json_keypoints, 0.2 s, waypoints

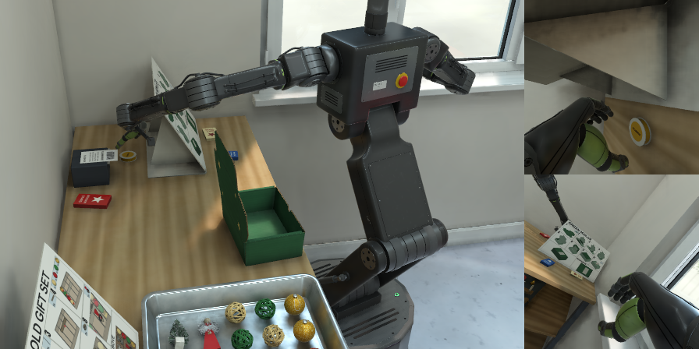R 374 -110 992, 29 49 -82, 41 71 57, 46, tips 15 16 125, 21 77 125, 4 77 125, -13 78 122, -27 80 109. L 464 644 872, 54 30 -79, -53 85 -4, 74, tips 15 -2 124, 21 -91 125, 4 -92 125, -12 -92 122, -27 -92 108. Base. Camera -1290 1166 1791, 74 -45 -51, -50 -86 2
{"right": {"points": [339.4, -169.4, 1090.6, 360.0, -133.6, 973.2, 387.2, -86.5, 1011.0], "thumb": [15.0, 16.0, 124.8], "index": [21.0, 76.9, 125.3], "middle": [4.0, 77.4, 125.4], "ring": [-12.7, 77.9, 121.8], "little": [-27.4, 79.9, 109.1]}, "left": {"points": [399.5, 607.5, 966.6, 438.7, 683.4, 870.1, 488.9, 603.9, 873.7], "thumb": [15.0, -2.3, 124.4], "index": [21.1, -91.1, 125.3], "middle": [3.9, -91.9, 125.1], "ring": [-12.4, -92.4, 121.6], "little": [-27.0, -92.0, 108.2]}, "base": [0.0, 0.0, 0.000]}

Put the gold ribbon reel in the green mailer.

{"right": {"points": [339.2, -169.4, 1090.6, 359.9, -133.6, 973.2, 387.1, -86.5, 1011.0], "thumb": [15.1, 16.1, 124.8], "index": [21.6, 76.7, 125.0], "middle": [4.4, 77.7, 125.5], "ring": [-12.7, 78.6, 121.8], "little": [-28.0, 80.4, 109.2]}, "left": {"points": [400.0, 607.1, 963.0, 439.1, 682.9, 866.5, 489.2, 603.5, 870.1], "thumb": [15.0, -2.5, 124.3], "index": [21.1, -91.2, 125.3], "middle": [3.9, -92.6, 125.1], "little": [-27.3, -93.9, 108.0]}, "base": [0.0, 0.1, 0.000]}
